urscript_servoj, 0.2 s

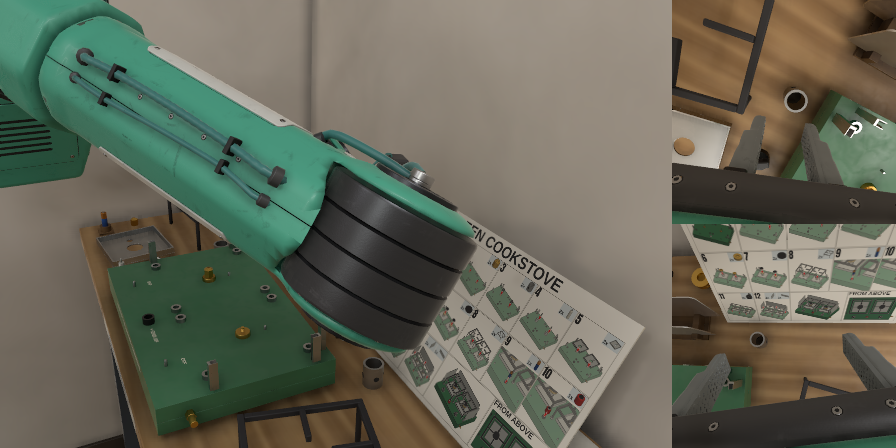R joints 58 65 -89 133 -152 67 -107, 480 -253 276, 54 7 -84, 13 -99 0, 110. L joints -6 41 -6 114 37 -92 34, 439 395 155, 13 0 -99, 24 -97 3, 36. Torso joints 889. Base. Camera 32 -901 717, 45 79 -42, 87 -48 3
servoj([1.0089, 1.1338, -1.5499, 2.3243, -2.6464, 1.1630, -1.8676]) # right
rq_move(0) # right
servoj([-0.0987, 0.7079, -0.1105, 1.9842, 0.6482, -1.5998, 0.5927]) # left
rq_move(171) # left
set_torso([0.889])
set_base([0.000, 0.000, 0.0000])

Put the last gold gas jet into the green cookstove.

servoj([1.0097, 1.1336, -1.5495, 2.3244, -2.6454, 1.1643, -1.8679]) # right
servoj([-0.2051, 0.6769, 0.0791, 1.9501, 0.6163, -1.6136, 0.8377]) # left
set_base([0.000, 0.000, 0.0001])
